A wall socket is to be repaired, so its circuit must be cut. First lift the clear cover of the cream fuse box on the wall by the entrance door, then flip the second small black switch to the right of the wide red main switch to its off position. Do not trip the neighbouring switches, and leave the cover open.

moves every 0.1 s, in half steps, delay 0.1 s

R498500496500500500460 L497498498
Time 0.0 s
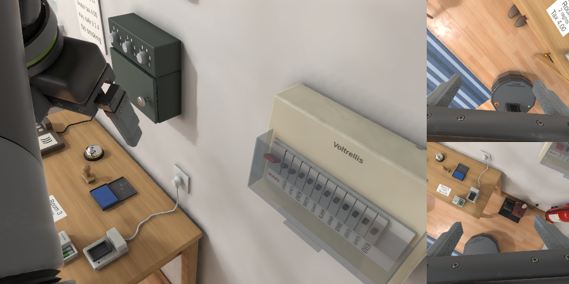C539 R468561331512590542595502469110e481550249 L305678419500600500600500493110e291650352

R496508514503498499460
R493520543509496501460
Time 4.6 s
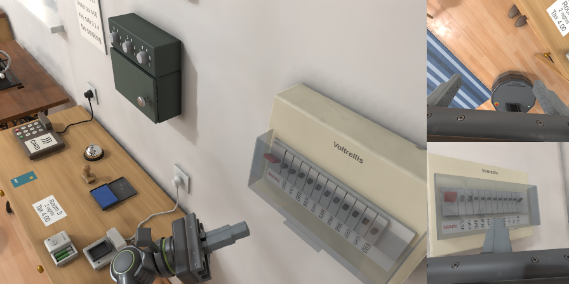C539 R523620341589458515516500401000e485645260 L305678419500600500600500493110e291650352

hold
R497500498
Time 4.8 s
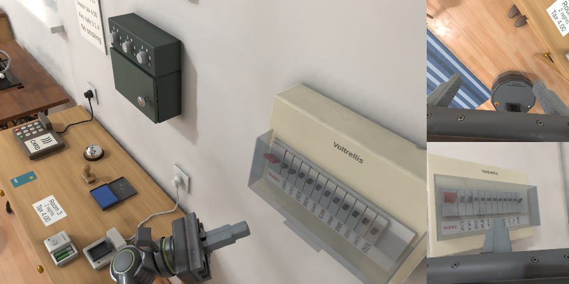C539 R523619341589458515516500401000e486644260 L305678419500600500600500493110e291650352

R506518502
R519540508
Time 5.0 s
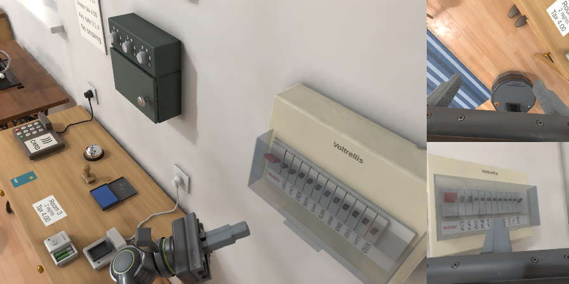C539 R523619341589458515516500401000e486645260 L305678419500600500600500493110e291650352

R545550515
R569546522
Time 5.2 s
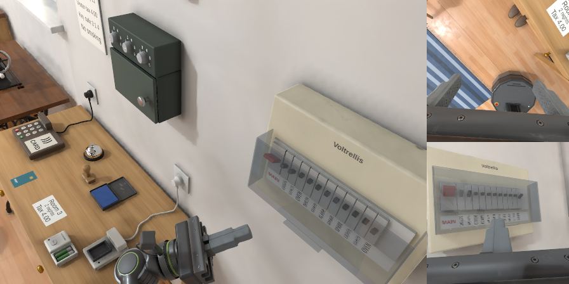C539 R525624342589458514516500401000e483648261 L305678419500600500600500493110e291650352

R586524526
R589502525500500500500
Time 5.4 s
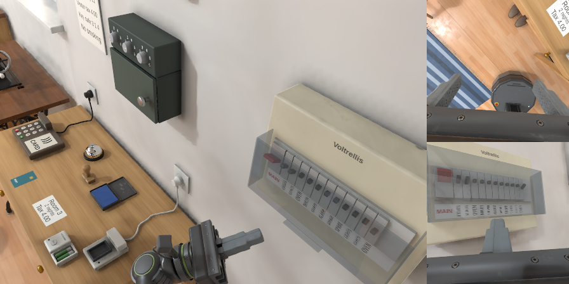C539 R531628344589458514516500401000e483650263 L305678419500600500600500493110e291650352

R570488518
R547484509
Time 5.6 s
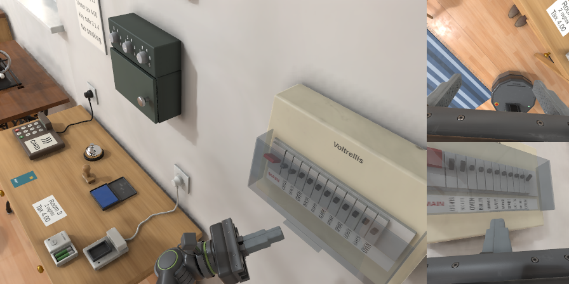C539 R544630348589457514516500401000e484648267 L305678419500600500600500493110e291650352

R524480504
R504478501
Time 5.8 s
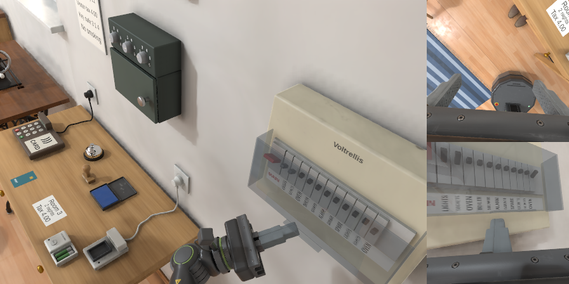C539 R548630349589457514516500401000e486646270 L305678419500600500600500493110e291650352

R491480492501502498500
R481480482501504496500
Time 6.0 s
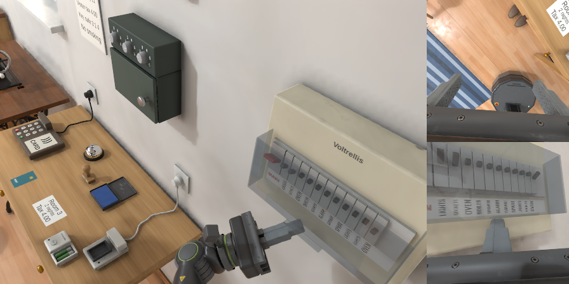C539 R551628350589457514516500401000e487644270 L305678419500600500600500493110e291650352

R469476470500506493500
R461466465502508489500
